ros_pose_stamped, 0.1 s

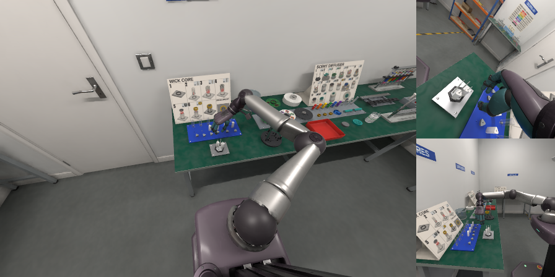R 545 -6 899, -1 11 -99, -21 97 11, 26, tips 15 26 125, 23 67 125, 6 67 125, -10 40 66, -21 39 59. Base. Head -9 52. Camera 17 141 1518, 61 -9 -79, -15 -99 0
pose: {position: {x: 0.5447, y: -0.0056, z: 0.8989}, orientation: {x: 0.103, y: -0.993, z: -0.055, w: 0.001}}
gripper: {position: 0.0262}
thumb: {thumb_x: 0.0148, thumb_y: 0.0261, thumb_z: 0.1248}
index: {index_x: 0.0235, index_y: 0.0673, index_z: 0.1253}
middle: {middle_x: 0.0061, middle_y: 0.0673, middle_z: 0.1252}
ring: {ring_x: -0.0098, ring_y: 0.0404, ring_z: 0.0658}
little: {little_x: -0.0212, little_y: 0.0393, little_z: 0.0593}
base: {forward: 0.0000, left: 0.0000, turn_left: 0.000}
head: {pan: -0.150, tilt: 0.901}

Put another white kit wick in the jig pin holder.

pose: {position: {x: 0.6067, y: 0.0133, z: 0.8940}, orientation: {x: 0.190, y: -0.981, z: -0.026, w: 0.000}}
thumb: {thumb_x: 0.0150, thumb_y: 0.0261, thumb_z: 0.1247}
middle: {middle_x: 0.0060, middle_y: 0.0674, middle_z: 0.1252}
little: {little_x: -0.0210, little_y: 0.0392, little_z: 0.0594}
